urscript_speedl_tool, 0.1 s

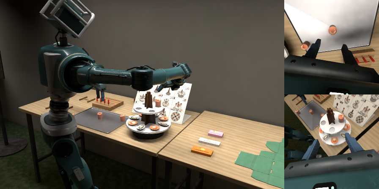R 133 433 1376, -33 64 69, 90 0 43, 75. L -295 627 1761, 1 100 0, -57 0 82, 61. Base. Camera 1543, 0 32 95, 100 0 0

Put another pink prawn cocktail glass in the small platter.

speedl(in_tool([0.000, 0.000, 0.000, 0.00, 0.00, 0.00]), a=5) # right
rq_move(81) # right
speedl(in_tool([0.184, 0.111, 0.062, 0.00, 0.00, 0.00]), a=5) # left
rq_move(113) # left
set_base([0.000, 0.000, 0.00])
